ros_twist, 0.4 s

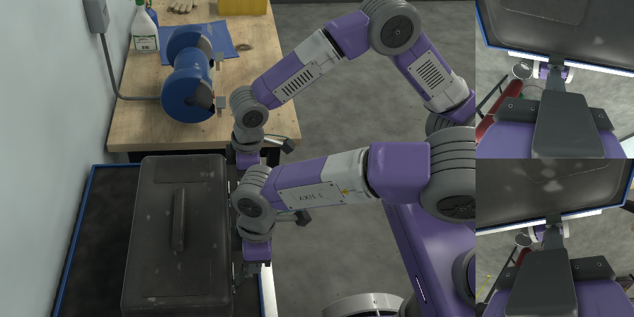R 501 -161 1118, 0 0 -100, 0 -100 0, 0. L 501 62 1118, 0 0 -100, 0 -100 0, 0. Camera 562 526 1882, -4 -71 -70, -100 5 1

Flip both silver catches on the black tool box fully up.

right_twist: {linear: {x: 0.050, y: 0.000, z: 0.012}, angular: {x: 0.00, y: 0.00, z: 0.00}}
right_gripper: {position: 0.000}
left_twist: {linear: {x: 0.050, y: -0.001, z: 0.011}, angular: {x: 0.00, y: 0.00, z: 0.00}}
left_gripper: {position: 0.000}
